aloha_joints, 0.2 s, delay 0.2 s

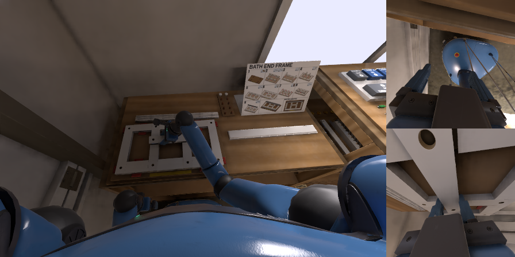R joints -31 17 105 24 -97 126, 474 126 866, 11 54 -83, -99 -1 -14, 39. L joints 3 -44 141 0 -97 -3, 174 220 744, 0 0 -100, 0 -100 0, 94. Torso joints 588. Base. Head -4 56. Camera 100 -5 1502, 56 -4 -83, -7 -100 0
[0.047, -0.770, 2.461, 0.002, -1.690, -0.044, 1.00, -0.539, 0.297, 1.828, 0.424, -1.693, 2.202, 0.42, 0.588, 0.000, 0.000, 0.000, -0.073, 0.978]

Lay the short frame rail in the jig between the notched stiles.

[0.044, -0.769, 2.461, 0.001, -1.691, -0.042, 1.00, -0.538, 0.298, 1.824, 0.396, -1.715, 2.193, 0.00, 0.588, 0.000, 0.000, 0.000, -0.074, 0.978]
